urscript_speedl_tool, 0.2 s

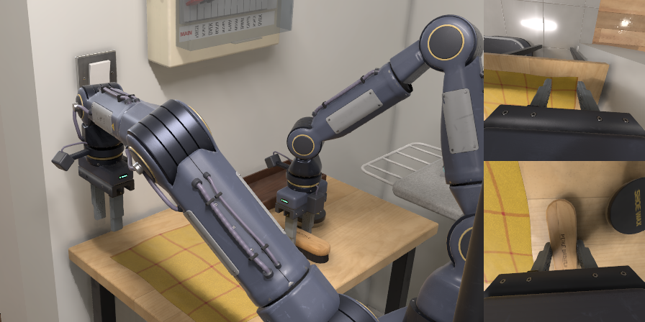R 143 698 1149, 0 100 0, 67 0 74, 43. L -224 604 1041, 0 100 -1, -69 0 72, 45. Base. Camera 722, 2 42 91, 100 -4 0

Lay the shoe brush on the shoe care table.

speedl(in_tool([0.000, 0.000, 0.000, 0.00, 0.00, 0.00]), a=5) # right
rq_move(172) # right
speedl(in_tool([0.000, 0.000, 0.000, 0.00, 0.00, 0.00]), a=5) # left
rq_move(150) # left
set_base([0.000, 0.000, 0.00])
